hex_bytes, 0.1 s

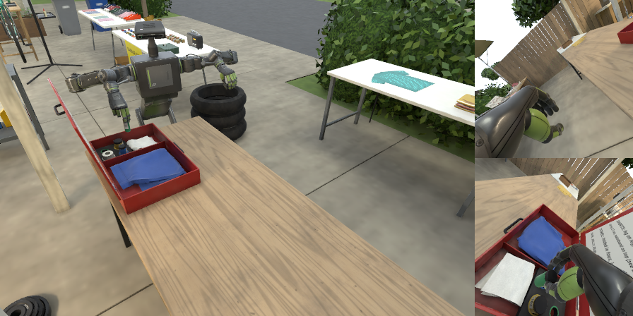R -568 695 1314, 0 100 -1, 56 -1 -83, 20, tips 15 27 124, 24 62 126, 6 63 125, -10 43 56, -22 42 51. L -54 685 1721, 21 94 -27, -58 34 74, 24, tips 15 -27 125, 21 -66 125, 4 -66 125, -12 -67 122, -28 -68 110. Base. Camera 890, 0 58 81, 100 0 0

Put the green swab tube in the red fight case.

72C7D08117FE800831F18800800800800800800800800800800800800800800800800800800800800800BFE800800800800800800800800800800800800800800800800800800
